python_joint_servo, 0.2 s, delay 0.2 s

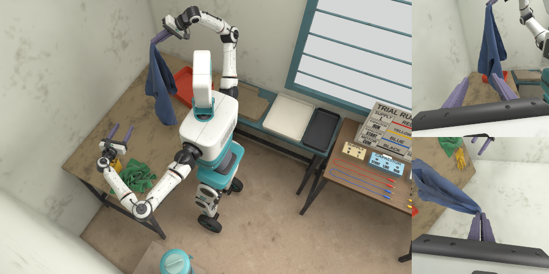R joints -25 135 90 85 117 -84 -77, 436 -158 1512, 71 42 -57, 40 43 81, 4. L joints 80 86 -72 108 -16 56 -73, 443 212 1226, 26 -95 -17, -96 -27 -1, 70. Torso joints 405. Base. Camera -423 773 2596, 28 -44 -85, -88 -48 -4
right.servo_j([-0.445, 2.359, 1.573, 1.484, 2.049, -1.462, -1.336])
right.gripper.move(0.004)
left.servo_j([1.395, 1.497, -1.250, 1.877, -0.285, 0.971, -1.277])
left.gripper.move(0.070)
torso.move(0.405)
base.move(0.000, 0.000, 0.000)

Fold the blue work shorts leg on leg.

right.servo_j([-0.444, 2.358, 1.574, 1.485, 2.049, -1.460, -1.336])
right.gripper.move(0.000)
left.servo_j([1.395, 1.498, -1.250, 1.877, -0.284, 0.970, -1.278])
